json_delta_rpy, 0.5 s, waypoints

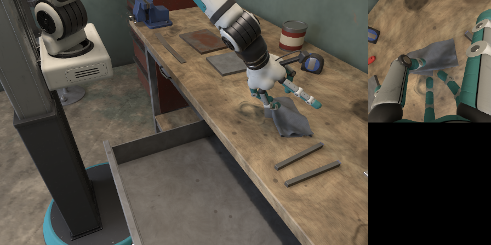R 561 -441 247, 57 -4 -82, -82 1 -57, 38, tips 0 -27 147, 113 -37 129, 16 21 147, -16 22 147, -112 -37 130. Camera 67 -951 702, 29 72 -63, 92 -39 -3

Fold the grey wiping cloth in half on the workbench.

{"arm": {"position": {"x": 35.5, "y": 78.5, "z": -7.3}, "rotation": {"roll": 13.0, "pitch": 33.9, "yaw": 2.8}, "thumb": {"thumb_x": 0.0, "thumb_y": 0.5, "thumb_z": 0.0}, "index": {"index_x": 0.3, "index_y": 0.1, "index_z": -0.4}, "middle": {"middle_x": -0.5, "middle_y": 0.0, "middle_z": -0.1}, "ring": {"ring_x": 0.5, "ring_y": -0.5, "ring_z": 0.0}, "little": {"little_x": -0.3, "little_y": -0.2, "little_z": -0.2}}}
